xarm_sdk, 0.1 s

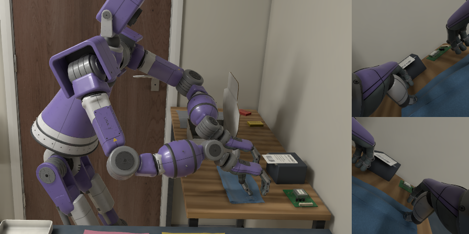R 625 -141 27, 35 6 -94, 92 15 35, 26, tips 15 26 124, 21 67 125, 4 68 125, -13 68 122. L 598 34 28, 35 6 -93, -92 -15 -36, 26, tips 15 -26 124, 21 -67 125, 4 -67 125, -13 -68 122. Base. Camera 539 -1510 748, -14 93 -33, 98 17 6
right.set_servo_cartesian([625.2, -141.1, 27.2, 159.3, -0.1, 99.5])
right.set_gripper_position(233)
right.move_thumb(15.2, 26.1, 124.3)
right.move_index(21.1, 67.4, 125.5)
right.move_middle(4.1, 67.5, 125.0)
right.move_ring(-12.9, 67.9, 122.1)
left.set_servo_cartesian([597.7, 34.2, 27.5, -159.1, 0.2, -80.6])
left.set_gripper_position(232)
left.move_thumb(14.9, -25.9, 124.2)
left.move_index(20.9, -67.2, 125.3)
left.move_middle(4.1, -67.1, 124.9)
left.move_ring(-13.0, -67.9, 122.0)
base.move(0.0, 0.0, 0.0)

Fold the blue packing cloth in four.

right.set_servo_cartesian([630.5, -140.5, 27.3, 158.3, 0.1, 99.5])
right.set_gripper_position(235)
right.move_thumb(15.4, 25.9, 124.4)
right.move_index(21.3, 67.5, 125.6)
right.move_middle(4.1, 67.6, 125.0)
left.set_servo_cartesian([602.1, 35.9, 28.6, -158.1, 0.3, -80.5])
left.set_gripper_position(235)
left.move_thumb(15.0, -25.5, 123.9)
base.move(-0.2, 0.1, 0.0)
